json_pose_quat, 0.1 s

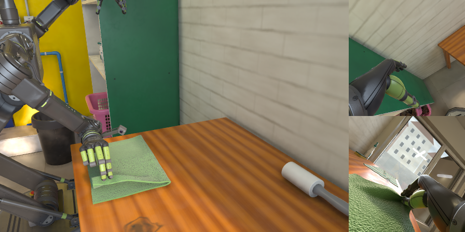R 254 -695 49, 0 -76 -65, 0 -65 76, 1, tips 15 37 126, 25 52 126, 7 54 127, -10 42 58, -22 41 53. L 424 -41 461, 0 0 -100, -100 0 0, 96, tips 15 12 123, 21 -106 124, 4 -106 125, -13 -107 122, -28 -104 102. Camera 192 -1369 469, 34 87 -36, 93 -37 -2
{"right": {"position": [0.254, -0.695, 0.049], "rotation": [0.419, 0.908, -0.001, 0.000], "gripper": 0.001, "thumb": [0.015, 0.037, 0.126], "index": [0.025, 0.052, 0.126], "middle": [0.007, 0.054, 0.127], "ring": [-0.010, 0.042, 0.058], "little": [-0.022, 0.041, 0.053]}, "left": {"position": [0.424, -0.041, 0.461], "rotation": [0.000, -0.707, 0.707, 0.001], "gripper": 0.096, "thumb": [0.015, 0.012, 0.123], "index": [0.021, -0.106, 0.124], "middle": [0.004, -0.106, 0.125], "ring": [-0.013, -0.107, 0.122], "little": [-0.028, -0.104, 0.102]}}

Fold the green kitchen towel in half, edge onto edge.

{"right": {"gripper": 0.027, "thumb": [0.015, 0.023, 0.125], "index": [0.024, 0.066, 0.126], "middle": [0.007, 0.069, 0.126], "ring": [-0.010, 0.041, 0.065], "little": [-0.022, 0.040, 0.057]}}
